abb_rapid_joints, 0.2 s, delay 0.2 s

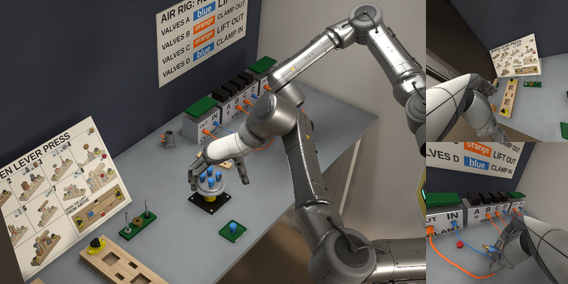R joints 66 99 -86 112 -124 77 -38, 485 -570 88, 30 0 -95, -11 -99 -4, 0, tips 18 39 122, 19 61 123, 7 49 68, -11 46 61. L joints 93 33 -59 100 62 -99 80, 674 -30 355, 0 0 -100, -100 0 0, 104, tips 9 10 133, 25 -112 135, 6 -113 135, -11 -113 131. Torso joints 729. Base. Camera 775 931 1276, -6 -76 -64, -100 6 3
T_ROB_R: MoveAbsJ [66.2,98.7,-85.7,112.3,-123.8,76.7,-37.7], vmax, fine, tool0;
T_ROB_R: g_MoveTo 0.0;
T_ROB_R: Set_thumb [17.7,38.7,122.2];
T_ROB_R: Set_index [19.1,60.7,123.4];
T_ROB_R: Set_middle [7.1,48.7,68.0];
T_ROB_R: Set_ring [-11.4,46.4,60.7];
T_ROB_L: MoveAbsJ [92.5,32.8,-59.4,100.1,61.9,-99.1,80.4], vmax, fine, tool0;
T_ROB_L: g_MoveTo 103.7;
T_ROB_L: Set_thumb [8.8,9.9,133.1];
T_ROB_L: Set_index [24.9,-112.5,134.8];
T_ROB_L: Set_middle [6.5,-112.5,135.3];
T_ROB_L: Set_ring [-11.4,-113.2,131.3];
Set_torso [729.2];
Set_base [0.0,0.0,0.0];

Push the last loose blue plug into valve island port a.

T_ROB_R: MoveAbsJ [66.2,90.6,-83.8,93.3,-114.6,87.1,-28.9], vmax, fine, tool0;
T_ROB_R: g_MoveTo 0.1;
T_ROB_R: Set_thumb [19.7,54.2,115.3];
T_ROB_R: Set_index [22.0,46.3,115.4];
T_ROB_R: Set_middle [7.1,48.1,68.5];
T_ROB_R: Set_ring [-11.4,46.3,59.7];
T_ROB_L: MoveAbsJ [92.5,32.8,-59.4,100.2,62.0,-99.2,80.4], vmax, fine, tool0;
